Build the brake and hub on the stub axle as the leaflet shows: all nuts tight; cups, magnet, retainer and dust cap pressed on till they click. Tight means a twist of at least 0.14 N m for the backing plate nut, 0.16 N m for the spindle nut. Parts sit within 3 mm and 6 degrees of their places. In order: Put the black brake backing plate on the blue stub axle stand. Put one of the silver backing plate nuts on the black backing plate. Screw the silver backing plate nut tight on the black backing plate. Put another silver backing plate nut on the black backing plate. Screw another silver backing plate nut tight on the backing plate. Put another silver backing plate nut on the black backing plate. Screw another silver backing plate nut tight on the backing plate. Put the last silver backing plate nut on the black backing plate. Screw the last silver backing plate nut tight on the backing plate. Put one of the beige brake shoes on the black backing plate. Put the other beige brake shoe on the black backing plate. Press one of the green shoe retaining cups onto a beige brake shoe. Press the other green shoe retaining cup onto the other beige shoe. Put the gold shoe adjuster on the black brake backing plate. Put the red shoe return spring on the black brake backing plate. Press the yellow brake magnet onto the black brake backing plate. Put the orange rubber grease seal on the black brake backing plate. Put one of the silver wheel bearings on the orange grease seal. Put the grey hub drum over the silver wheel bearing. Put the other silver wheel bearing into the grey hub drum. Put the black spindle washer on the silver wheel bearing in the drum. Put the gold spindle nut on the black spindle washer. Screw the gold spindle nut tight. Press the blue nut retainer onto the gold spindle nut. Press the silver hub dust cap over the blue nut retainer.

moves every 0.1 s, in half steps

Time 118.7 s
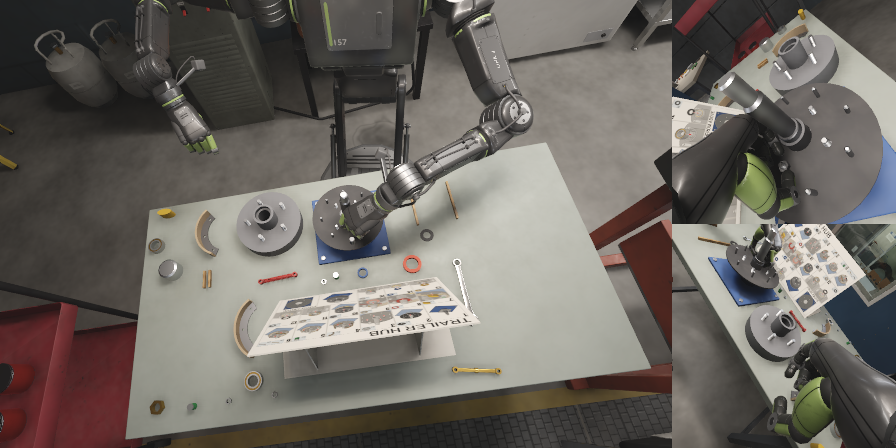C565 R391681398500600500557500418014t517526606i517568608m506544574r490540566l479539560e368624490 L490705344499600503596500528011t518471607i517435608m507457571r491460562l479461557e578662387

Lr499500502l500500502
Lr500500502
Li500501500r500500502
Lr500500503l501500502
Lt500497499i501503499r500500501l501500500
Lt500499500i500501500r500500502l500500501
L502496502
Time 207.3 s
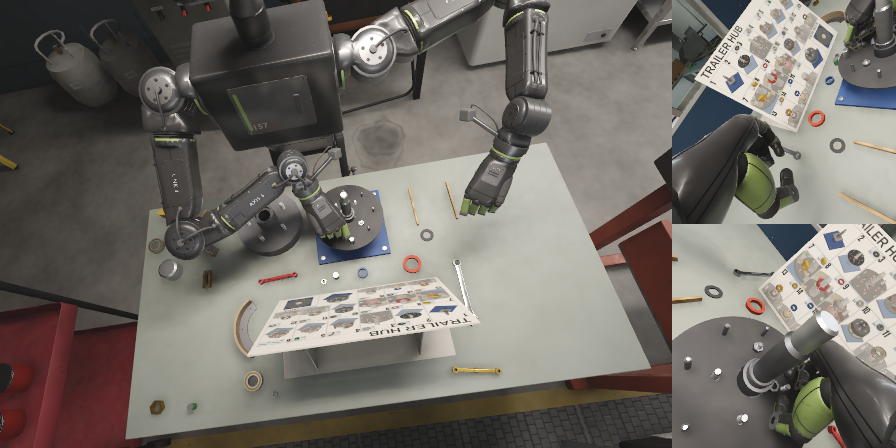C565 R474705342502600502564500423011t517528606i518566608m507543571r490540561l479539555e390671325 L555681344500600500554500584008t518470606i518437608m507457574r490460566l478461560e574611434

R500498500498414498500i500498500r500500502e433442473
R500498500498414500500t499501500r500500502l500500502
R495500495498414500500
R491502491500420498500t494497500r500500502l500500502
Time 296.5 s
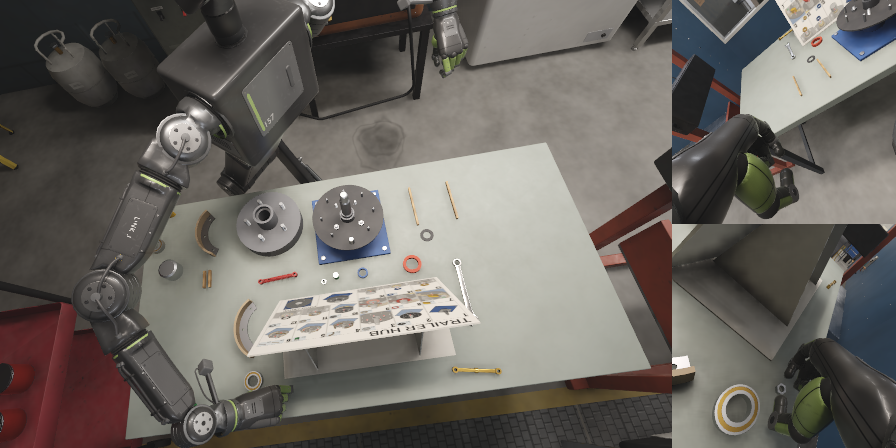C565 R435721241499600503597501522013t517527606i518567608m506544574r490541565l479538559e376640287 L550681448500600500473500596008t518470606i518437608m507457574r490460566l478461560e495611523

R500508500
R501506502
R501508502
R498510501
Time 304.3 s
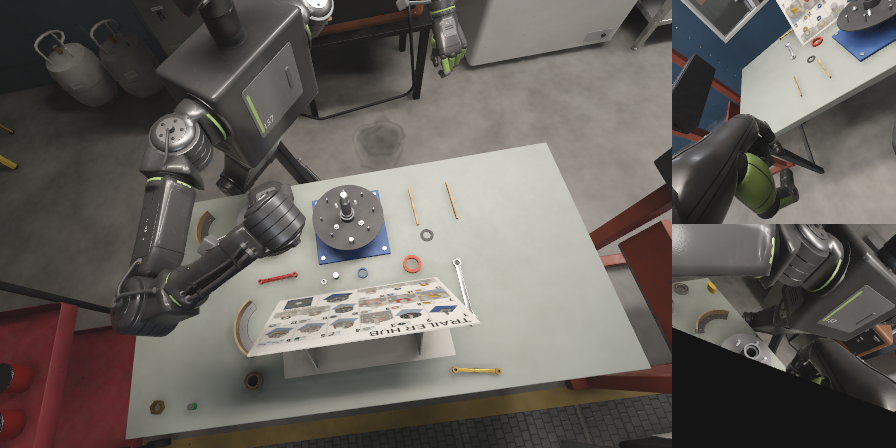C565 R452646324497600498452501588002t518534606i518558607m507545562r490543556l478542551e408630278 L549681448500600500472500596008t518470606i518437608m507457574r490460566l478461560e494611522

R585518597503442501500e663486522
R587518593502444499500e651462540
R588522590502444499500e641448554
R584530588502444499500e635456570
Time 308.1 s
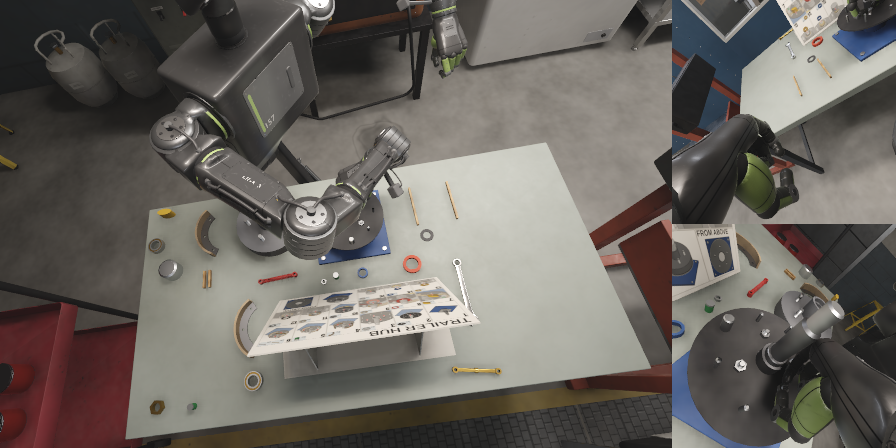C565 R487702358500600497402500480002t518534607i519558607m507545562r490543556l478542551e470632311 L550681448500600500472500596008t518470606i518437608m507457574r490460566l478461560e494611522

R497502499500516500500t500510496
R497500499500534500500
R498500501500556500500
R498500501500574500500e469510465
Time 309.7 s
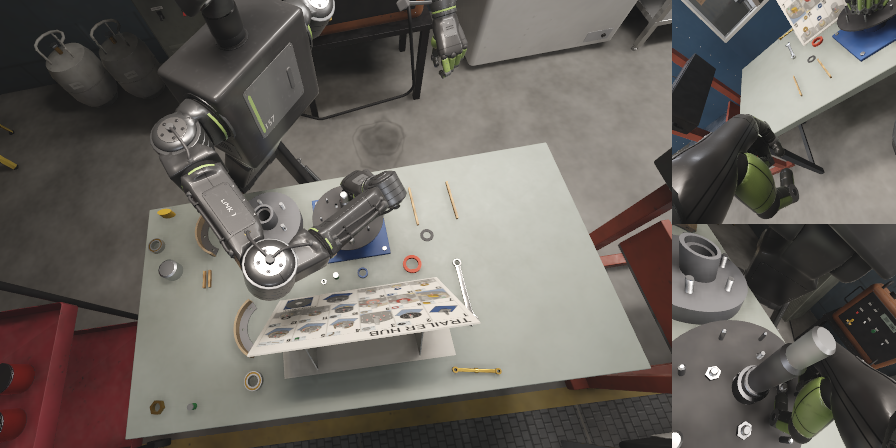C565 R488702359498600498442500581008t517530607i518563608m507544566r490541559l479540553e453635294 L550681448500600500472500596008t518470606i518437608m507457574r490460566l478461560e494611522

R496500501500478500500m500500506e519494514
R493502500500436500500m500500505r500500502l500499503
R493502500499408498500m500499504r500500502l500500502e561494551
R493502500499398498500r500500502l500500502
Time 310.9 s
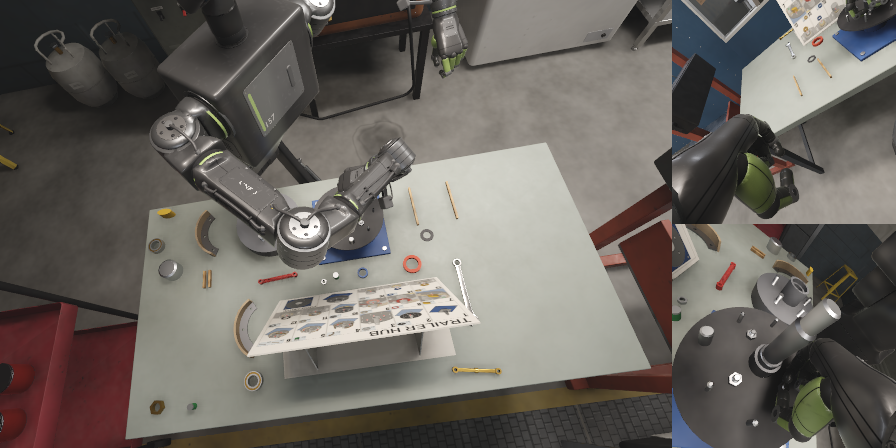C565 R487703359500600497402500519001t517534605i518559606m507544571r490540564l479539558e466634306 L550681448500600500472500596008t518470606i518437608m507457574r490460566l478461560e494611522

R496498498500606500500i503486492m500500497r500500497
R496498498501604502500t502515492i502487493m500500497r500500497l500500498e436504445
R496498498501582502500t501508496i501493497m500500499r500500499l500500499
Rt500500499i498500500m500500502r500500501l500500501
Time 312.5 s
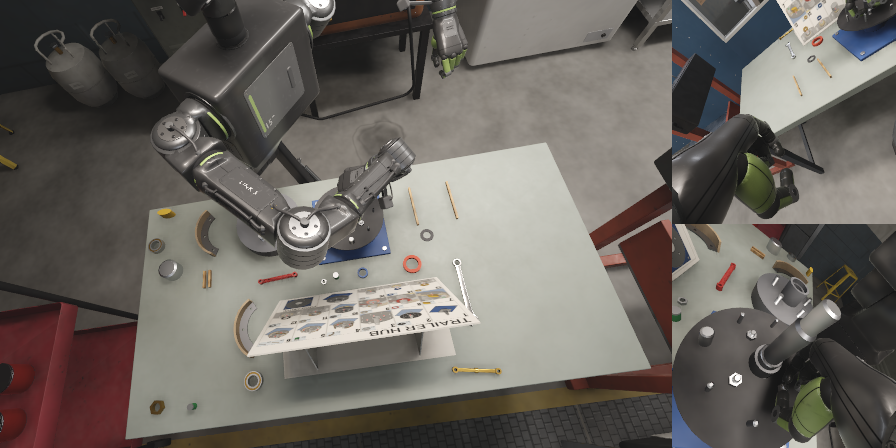C565 R487703358500600497402501519002t517534606i519558606m507544569r490540562l479540556e466634306 L550682448500600500472500596008t518470606i518437608m507457574r490460566l478461560e494611522

R497500499501606502500t502514492i501490495m500500497l500501498e440512444
R497500499501606502500t502512493i501491496m500500497r500501497l500500498
R497500499501580502500t501506497i501495498m500500499r500500499l500500499e448502458
R497500499503538501500t501500500i501500500m500500502r500500501l500500501
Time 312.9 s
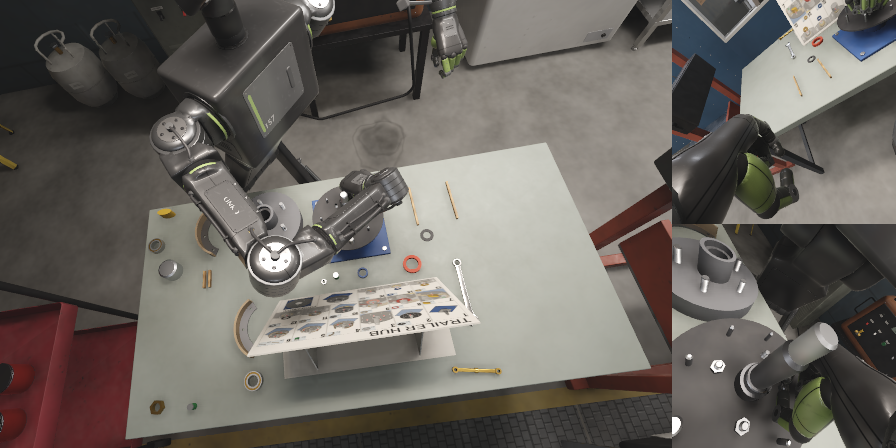C565 R487703359498600497437500578001t516534606i519558606m507544566r490541559l479541553e454635295 L550681448500600500472500596008t518470606i518437608m507457574r490460566l478461560e494611522

R496500501502488499500t500498500i500502500
R496500501500442500500t500497501i500503500
R496500501499412498500e561494551
R496500501499400498500t500499500
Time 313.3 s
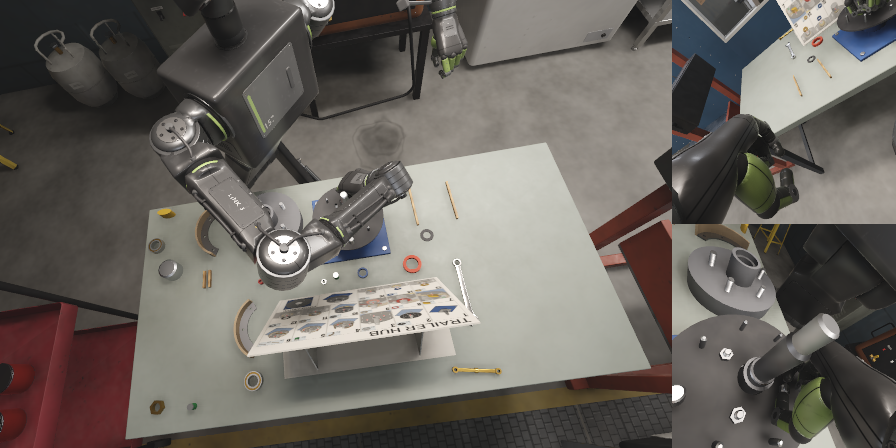C565 R487703358499600498415500552005t516531607i519561606m507544568r490541560l478541555e460635300 L550681448500600500472500596008t518470606i518437608m507457574r490460566l478461560e494611522

R496498501499398498500
R494498499497400499500t500500499e548488552
R494498499497424499500
R497498499500462500500
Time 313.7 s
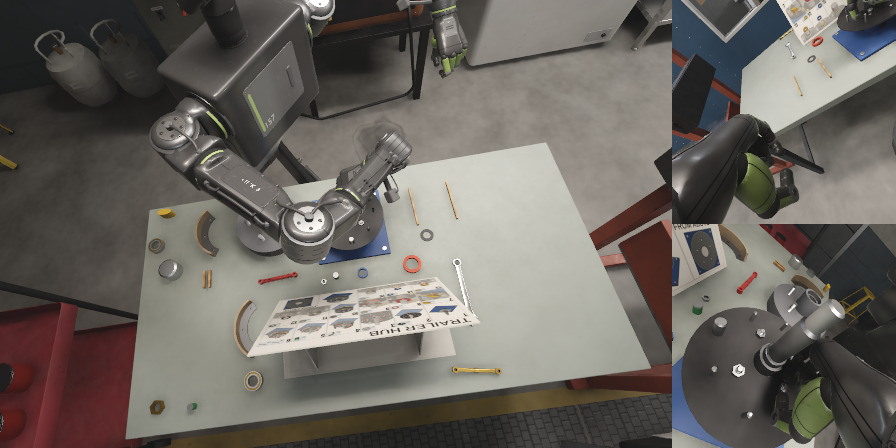C565 R487703358501600497401500486006t517531606i519561606m507544568r490541560l478541555e469633310 L550681448500600500472500596008t518470606i518437608m507457574r490460566l478461560e494610522

R497500499500490500500
hold
R497498499
R497500499500500500500t501502500i499500501m499500506r500499506l501498505
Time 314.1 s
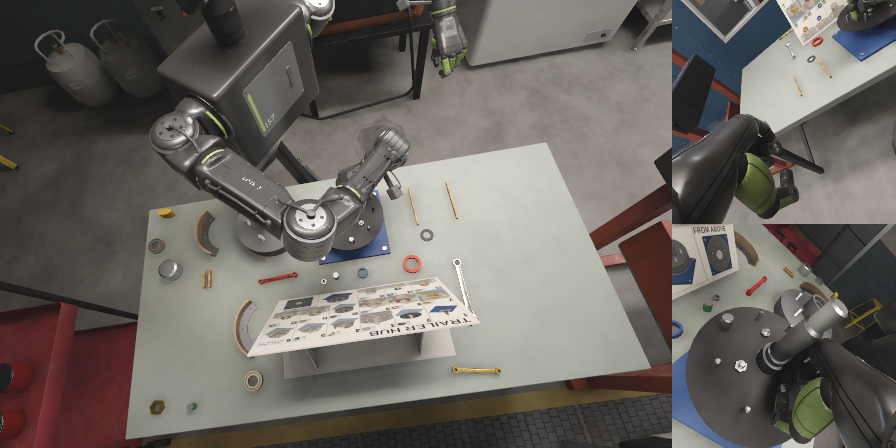C565 R487703358500600497402500482006t517531606i519561606m507544568r490541560l478541555e470633311 L550681448500600500472500596008t518470606i518437608m507457574r490460566l478461560e494611522

R497502499500498500500t502509496i501493497m500500504r500500504l501499503
R497502499500520500500t503517491i503486492m500500499r500501500l501500500
R497500499500562500500t503521488i504483489m500500497r500500497e481504476
R496498498500592500500t502517491i500487493m500500497r500500497l500500498
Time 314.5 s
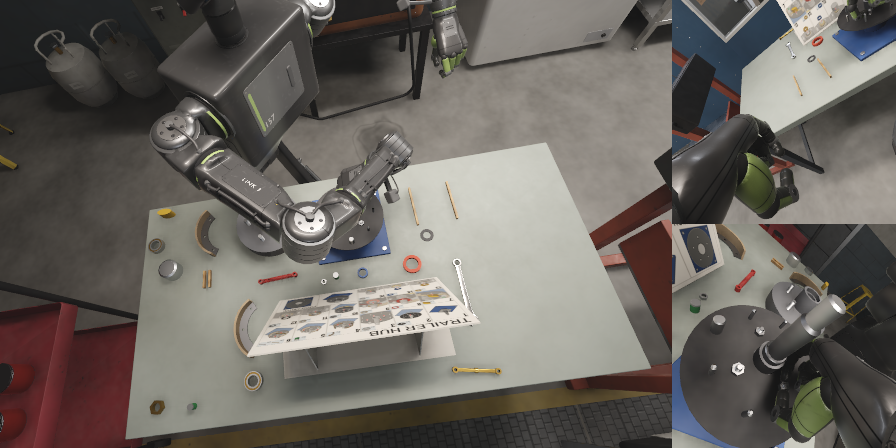C565 R487704359500600497400500501001t517534605i523558605m506544570r490541562l479540557e468634309 L550682448500600500472500596008t518470606i518437608m507457574r490460566l478461560e494611522

R496496498500602500500t502514494i498490496m500500497r500500497l500500498
R496494498503604501500t502512494i500491496m500500497l500500498e440510444
R496494498503604501500t502510495i499492496m500500497r500500497l500501498
R496494498500580500500t501505497i501496498m500500499r500500499l500500499e446498457
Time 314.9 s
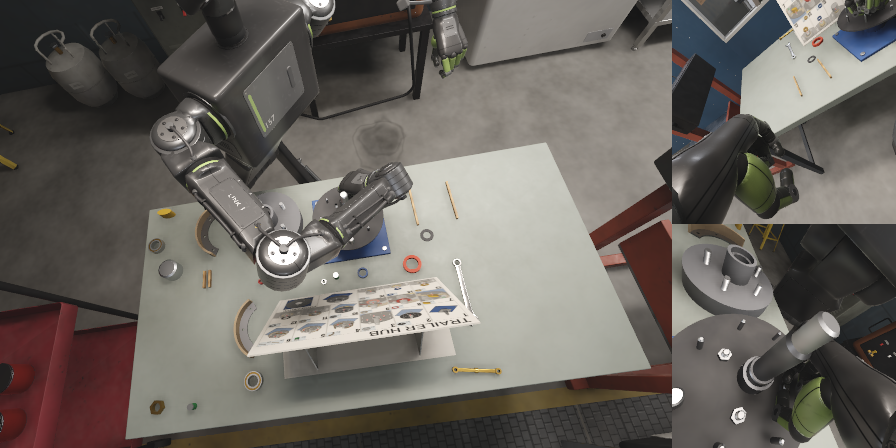C565 R487703359498600498428500570001t517535606i518558607m506544566r490541559l479540554e456636297 L550681448500600500472500596008t518470606i518437608m507457574r490460566l478461560e494610522

R497496499500538500500t500500499i502499499m500500502r500500501l500500501
R496496501500488500500t500498499i502501499
R496498501502440499500t500497500i501503499
R496502501501410497500e561496551
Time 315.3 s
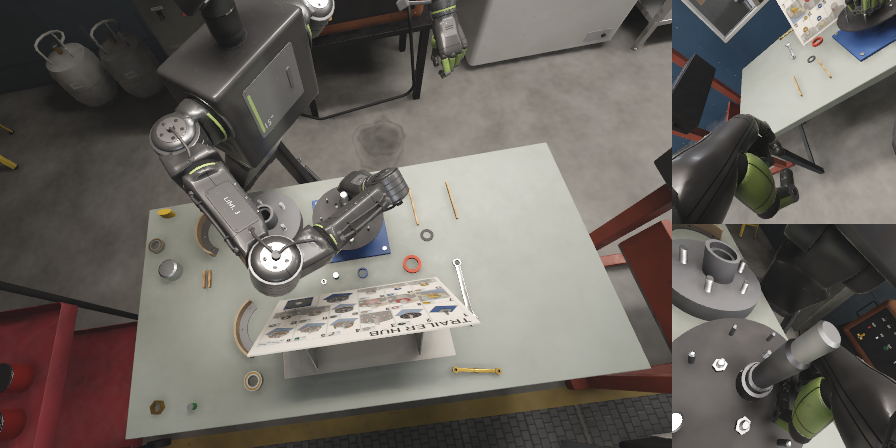C565 R487703358498600498426500567003t517533606i520559606m506544568r491541560l478540555e456636297 L550681448500600500472500596008t518470606i518437608m507457574r490460566l478461560e494611522

R496502501499398498500
R496500501497398499500e560486560
R496500501499400498500
R496500498499420498500t500501500i497502502m500500506r500500506l500499505
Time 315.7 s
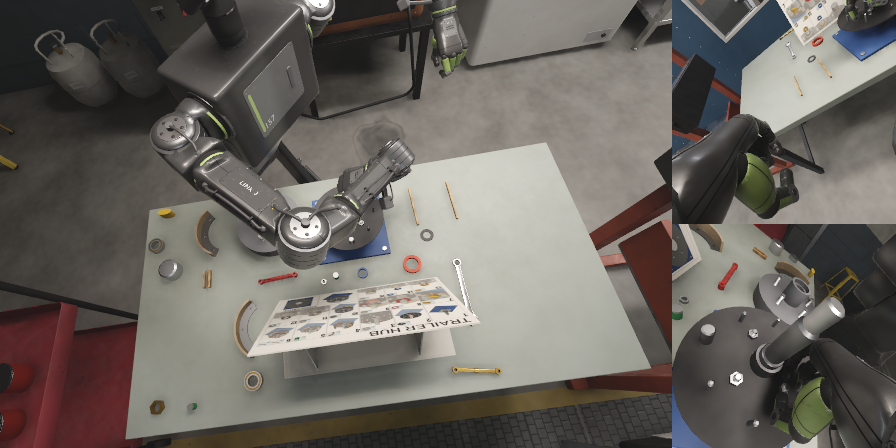C565 R487704358500600497400500499006t517531606i521561606m506544568r491541560l478540555e468634309 L550681448500600500472500596008t518470606i518437608m507457574r490460566l478461560e494611522

R496500498498458501500t501507497i498496499m500500505r500500504l501499504
R497498499498510501500t502515493i500488495m500500501r499500501l501500501
R497496499500562500500t503522488i503482489m500500497r499500497l501500497e481502476
R497496499500594500500t503518490i503487492
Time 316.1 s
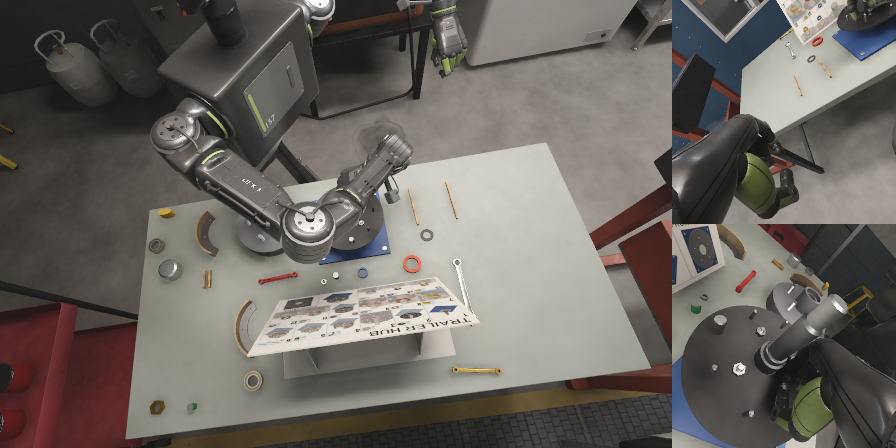C565 R487704359500600497400500501001t518535605i519558606m506543571r490540563l479540557e468634309 L550682448500600500472500596008t518470606i518437608m507457574r490460566l478461560e494611522

R496494498500604500500t501515492i502489494m500500497r500500497l500500498
R496494498502606499500t501512494i502490496m500500497r500500497l500500498e439510442
R496494498503604501500t500511494i502491495m500500497l500501498
R496494498503582501500t501506497i501495497m500500499r500500499l500500499e448500458
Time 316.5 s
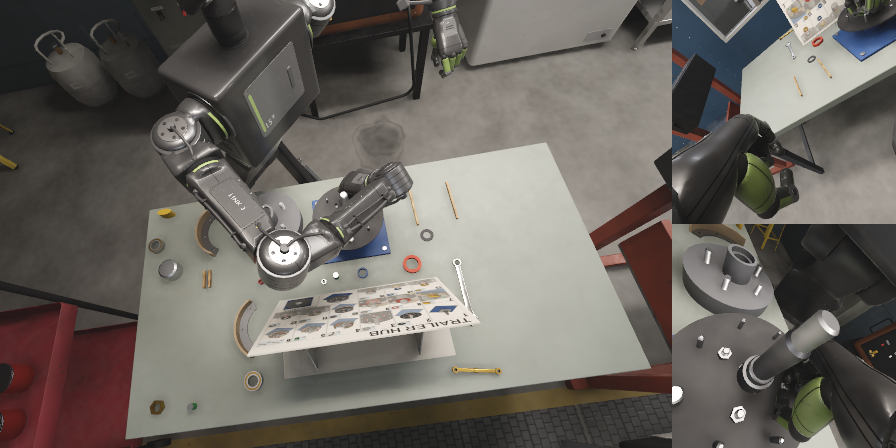C565 R487704359498600498428500569001t517535606i519559607m506543567r490540560l479540554e456636297 L550681448500600500472500596008t518470606i518437608m507457574r490460566l478461560e494611522

R494494499t501500499i499500499m500500502r500500502l500500501
R494496502500488500500t501498500i499502499r500500502
R494498502499440498500t501497501
R497500502499410498500t501498501i500502500e561496551
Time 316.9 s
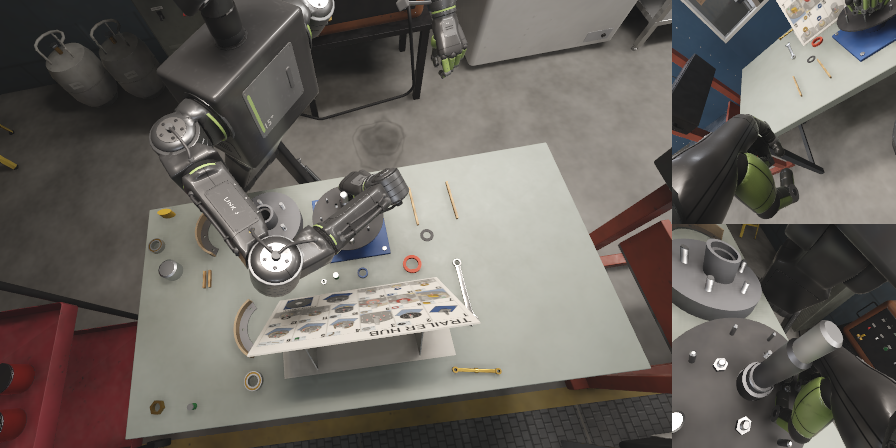C565 R487703358498600498425500566004t518533606i518560606m507543569r490540561l478540555e456636297 L550681448500600500472500596008t518470606i518437608m507457574r490460566l478461560e494611522

R497502502499400498500t501499500
R496502501499398498500t500500499e559486559
R494500499499400498500
R496498501498422501500t499503499i500500501m500500505r500500505l501499504
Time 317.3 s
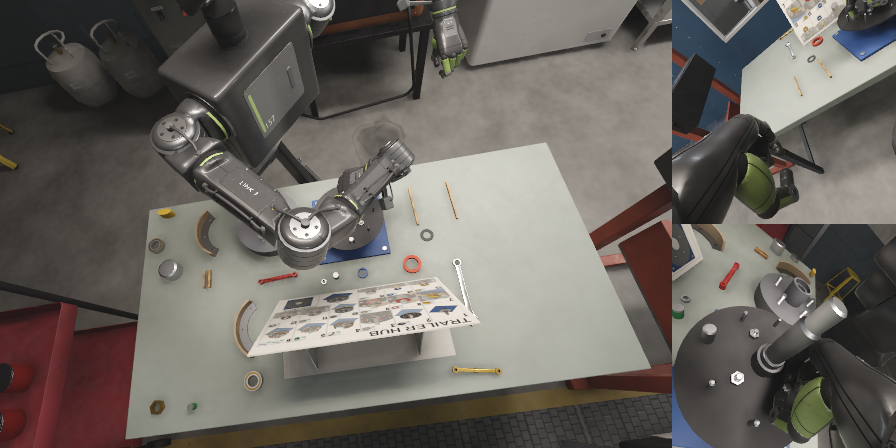C565 R487704358501600498400501498005t519532606i518561606m507543569r490540561l478540555e468634309 L550681448500600500472500596008t518470606i518437608m507457574r490460566l478461560e494611522

R496498501498460501500t500509496i501494498m500500503r500500503l501500503
R497500499500510500500t501516492i502488494m500500499r500501499l501500500
R497498499500560500500t502519489i503485491r500500497l501500497
R496496498500592500500t501514493i502490495m500500497r500500497l501500497e465506459
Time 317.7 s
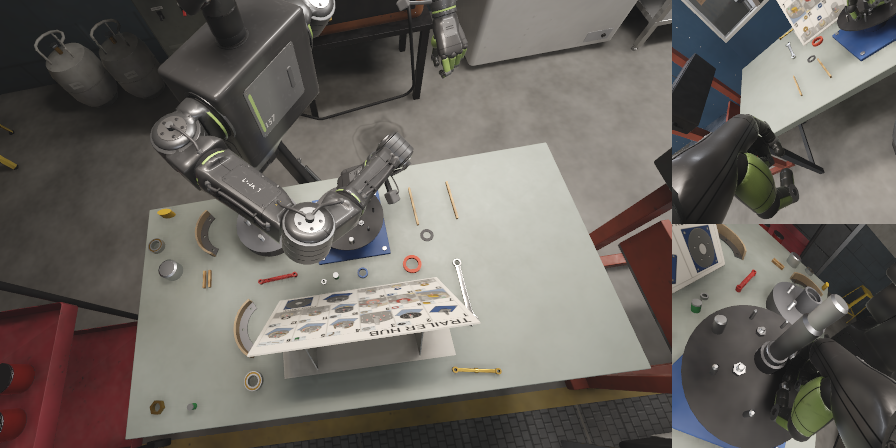C565 R487704359500600497400500500001t519535605i519558606m507543570r490540562l479539557e468635309 L550681448500600500472500596008t518470606i518437608m507457574r490460566l478461560e494611522

R496494498500604500500t501512494i502492496m500500497r500500497l500500498
R496494498500606500500t500511494m500500497l500500498
R494494499503606501500t500509495i500493496m500500497r500501497l500500498e431506441
R494494499503582501500t500505498i500496498m500500499r500500499l500500499
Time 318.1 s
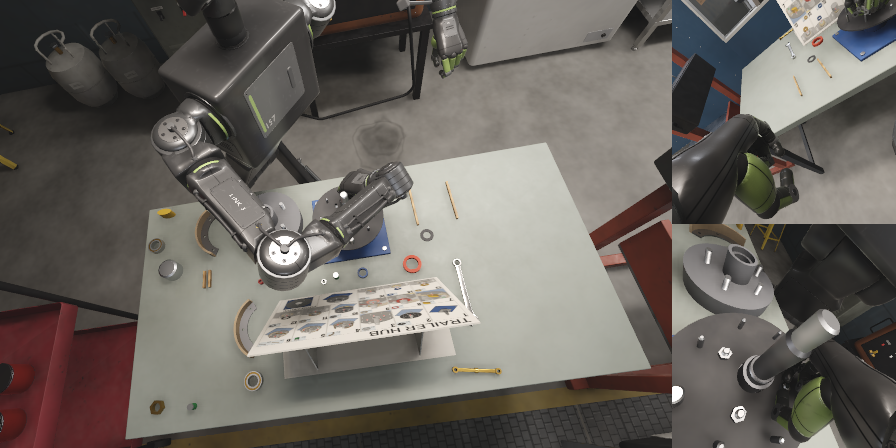C565 R487704358498600497428500569001t518535606i519559607m507543567r490540559l479539554e456636297 L550681448500600500472500596008t518470606i518437608m507457574r490460566l478461560e494611522

Rt501500500i501500500m500500502r500500501l500500501
R496496501500488500500t502498500i501502500
R495498503499440498500t501497501i500503500e545496535
R497500502499412498500r500500501
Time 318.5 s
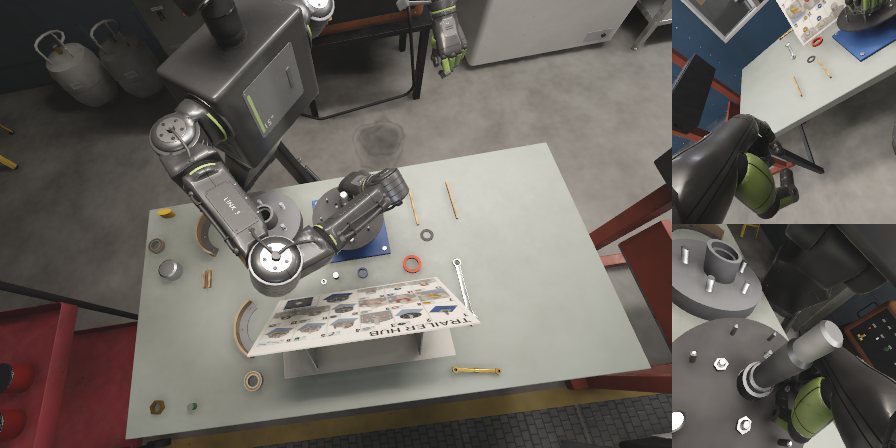C565 R487703358498600498425500566004t519533607i519561607m507543568r490540560l478539555e457636297 L550681448500600500472500596008t518470606i518437608m507457574r490460566l478461560e494611522

R498502501499400498500t500499500
R496502501500398500500t500500499e554492555
R494500499499400498500
R496500498499424498500t499501498
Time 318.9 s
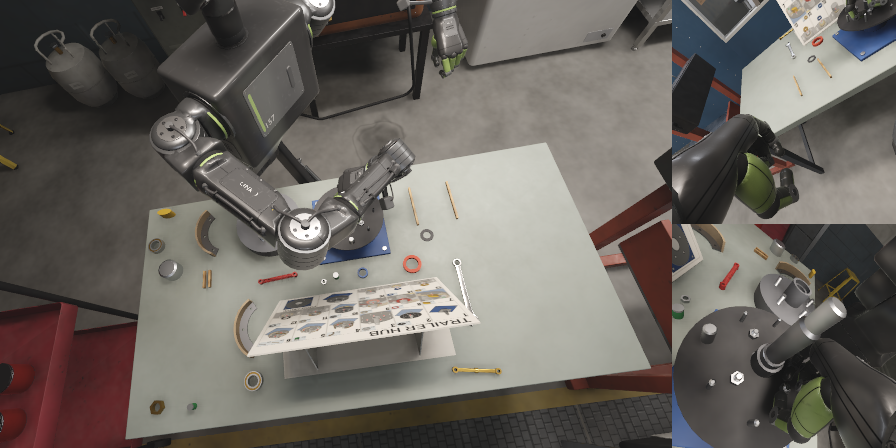C565 R487704358500600497400500498006t519532607i519562607m507543568r490540561l478539555e468634309 L550681448500600500472500596008t518470606i518437608m507457574r490460566l478461560e494611522

R496500501498462501500
hold
R497498499499500498500
hold
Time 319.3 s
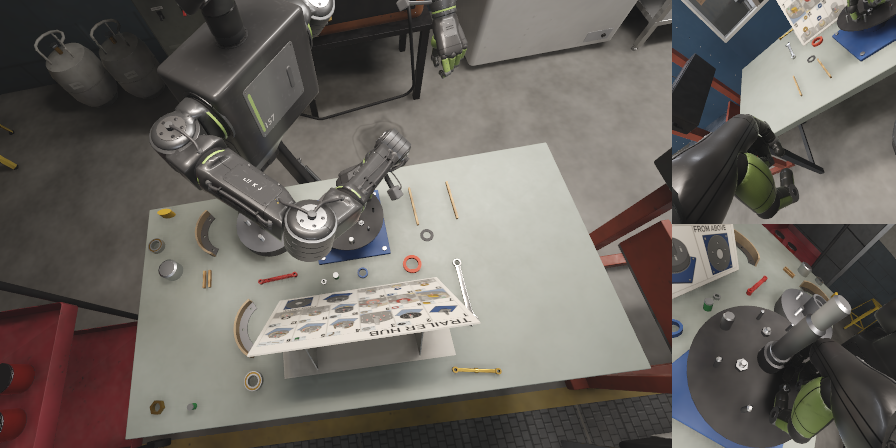C565 R487704358500600497402500481005t518532605i519562607m507543568r490540561l478539555e470634311 L550681448500600500472500596008t518470606i518437608m507457574r490460566l478461560e494611522

hold
R497496499500498500500t499502500i499499500m500500506r500500505l500500505
R499496498500504500500t500509497i500493497m500500504r500500503l501500503
R499496498500540500500t501516493i502486493m500501500r500501500l500501500e486500483
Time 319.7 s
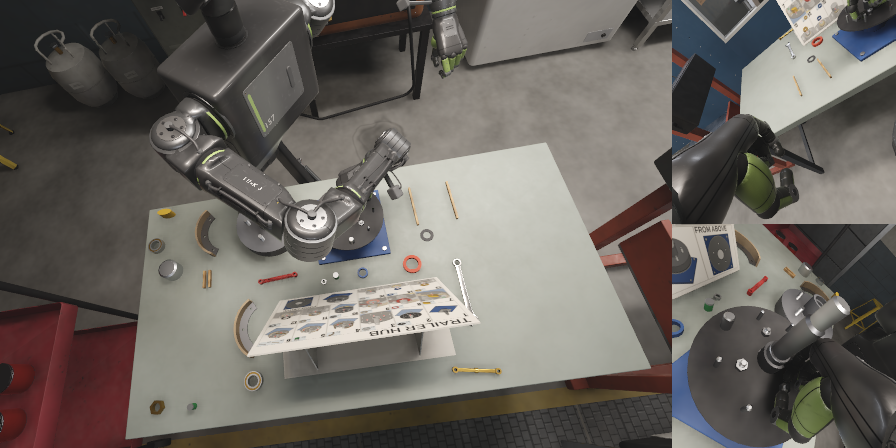C565 R487704358500600497402500482003t518533606i518560606m507543573r490540564l479539558e470634311 L550681448500600500472500596008t518470606i518437608m507457574r490460566l478461560e494611522

R497496499500580500500t502519489i503484490m500500497r500500497l501500497
R497496499500600500500t501514492i502489494m500500497r500500497l501500498e457506452
R496496498503604501500t502513493i502489495m500500497r500500497l501501498
R496494498502604499500t501511494i501490495m500500497l500500498e436506442
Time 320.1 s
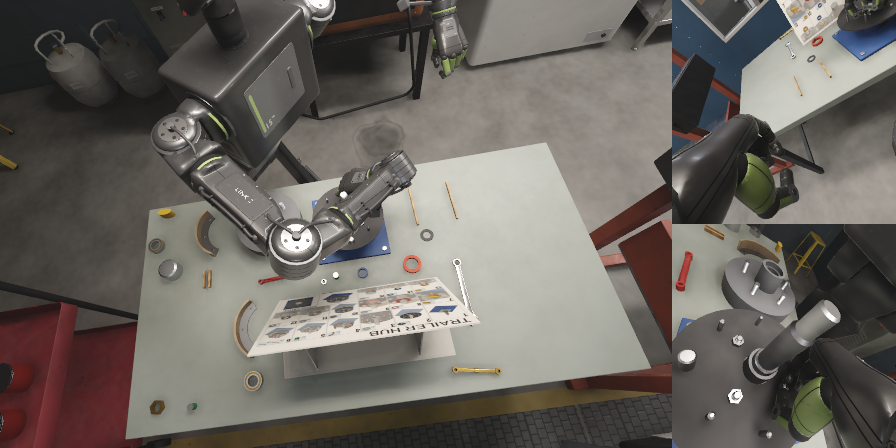C565 R487704358499600497412500547001t518535606i519559606m507544569r491541561l479540555e461636301 L550682448500600500472500596008t518470606i518437608m507457574r490460566l478461560e494611522

R496494498500596500500t501508496i501493497
R494494499503560501500t501503498i500498498m500500501r500500501l500499501
R496494501502512499500t500499499i500501499m500500502
R496496501500460500500t501498499i500503499e529496521
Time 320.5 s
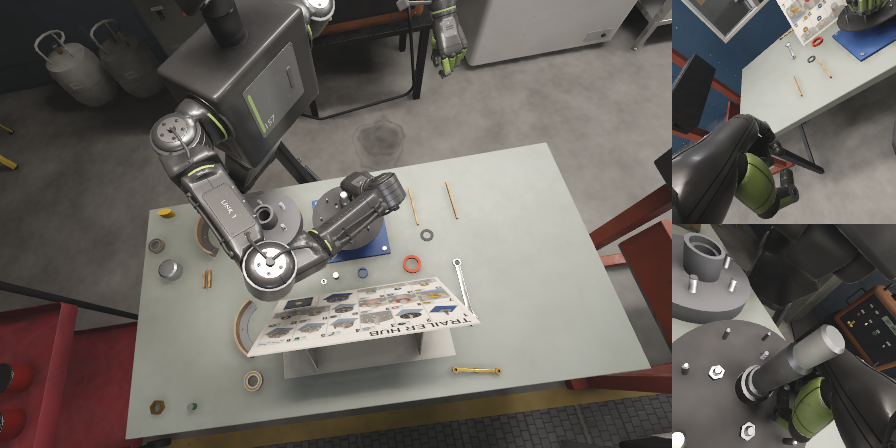C565 R487703358498600498439500579001t517534606i518559606m507543568r491541560l479539555e453637294 L550681448500600500472500596008t518470606i518437608m507457574r490460566l478461560e494611522

R497500502499422498500
R497502502499404498500t500499500e564494555
R496502501499398498500
R494500499499398498500t499500500e555484557
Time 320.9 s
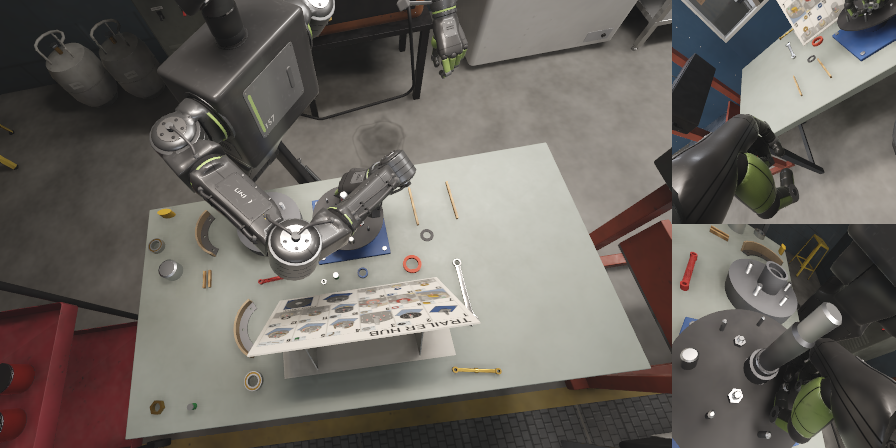C565 R487704358500600497404500526005t518532606i518562606m507544569r491541561l479539555e464636304 L550682448500600500472500596008t518470606i518437608m507457574r490460566l478461560e494611522

R494500499499406498500i500498502m499500505r499500505l500500504
R494500499498438501500t500505498i500497500
R497498499498482501500t501512495i502491496m500500501r500500501l500500501
R497498499500536500500t502519490i503486491m500500497r500500497l501500497
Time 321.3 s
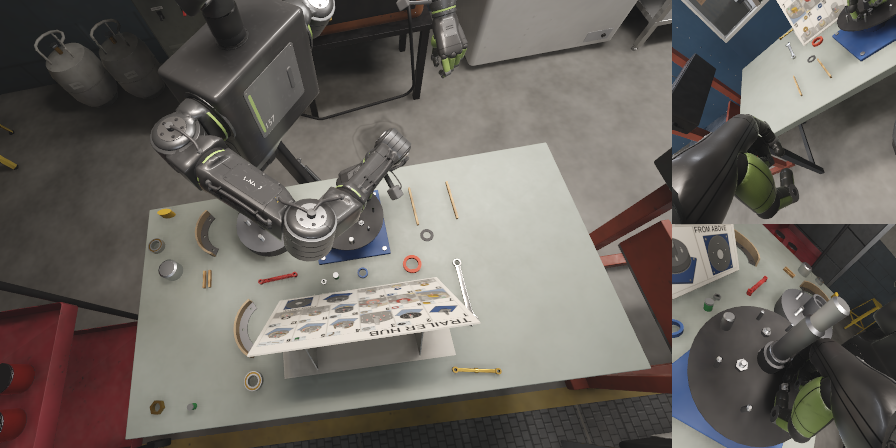C565 R487704358500600497402500482001t518534606i519559606m506543573r490540565l479539559e470634311 L550681448500600500472500596008t518470606i518437608m507457574r490460566l478461560e494611522

R497498499500580500500t501515492i502490494e468510464
R496496498500600500500t500511495i501492497m500500497r500500497
R496496501500604500500i501493497m500500497r500500497l500501498e447508447
R496496501501606502500t501510495m500500497l500501498
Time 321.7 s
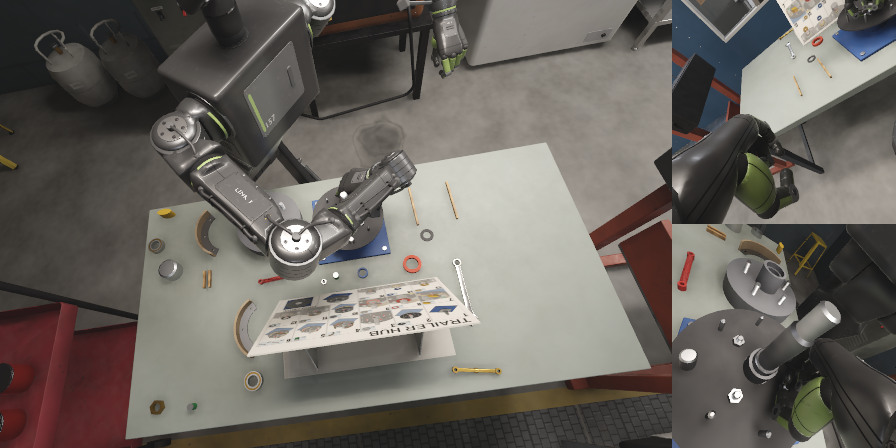C565 R487704358499600497411500546001t518535606i519559607m506543568r490540560l479539555e461636302 L550682448500600500472500596008t518470606i518437608m507457574r490460566l478461560e494611522

R497494499503598501500t501507496i501495497l500500499e434502446
R496494501502560499500t500502499i500498499m500500501r500500501l500499501
R496496501500514500500t500499500i500501500m500500502
R496496501500462500500t500497501i500503500
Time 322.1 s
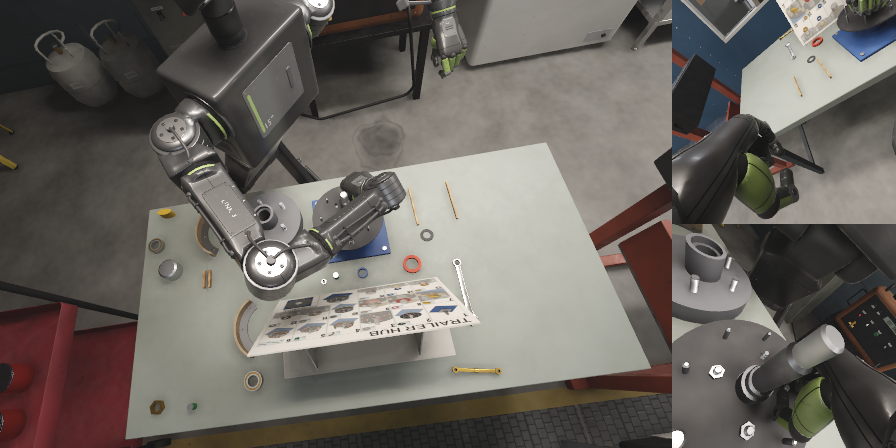C565 R487703358497600498439500579002t517534607i518559607m506543568r490540560l478539555e453636295 L550681448500600500472500596008t518470606i518437608m507457574r490460566l478461560e494611522

R497500502499422498500t501497501e552498542
R497502502499404498500
R496500501499398498500t500499499i500501500e561488558
R496500498499398498500
